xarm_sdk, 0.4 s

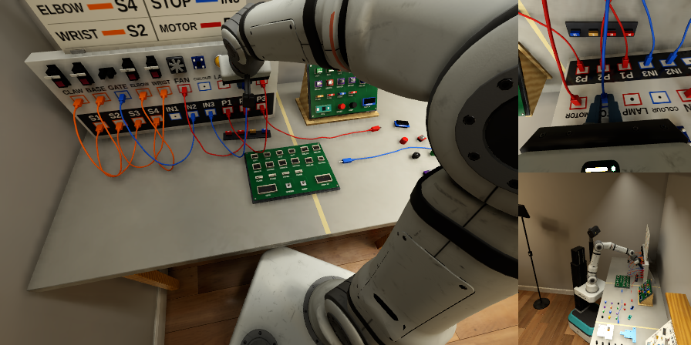R 467 403 156, 53 31 -79, -52 86 -1, 11. Base. Head 21 56. Camera -10 175 498, 52 20 -83, 36 -93 0
arm.set_servo_cartesian([467.0, 402.8, 155.5, -179.4, 38.0, -148.6])
arm.set_gripper_position(84)
base.move(0.0, 0.0, 0.0)
head.move(20.9, 55.9)

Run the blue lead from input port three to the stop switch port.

arm.set_servo_cartesian([467.1, 402.9, 155.3, -179.4, 38.1, -148.6])
arm.set_gripper_position(169)
base.move(0.1, 0.1, 0.0)
